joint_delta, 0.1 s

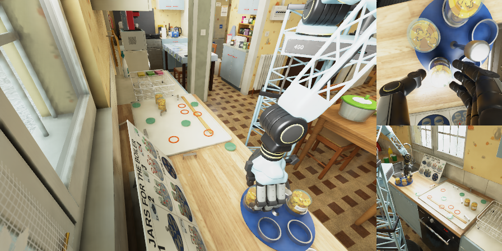R joints -12 68 -26 99 63 28 -90, 702 -81 78, 1 2 -100, 84 54 2, 67, tips 0 -44 176, 30 39 178, 0 47 179, -30 38 178. Torso joints 873. Camera 1113 -154 589, -75 -34 -57, -43 90 2

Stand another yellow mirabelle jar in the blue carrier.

R500500500500500500500505t500496500i500505500m500501499r500506500
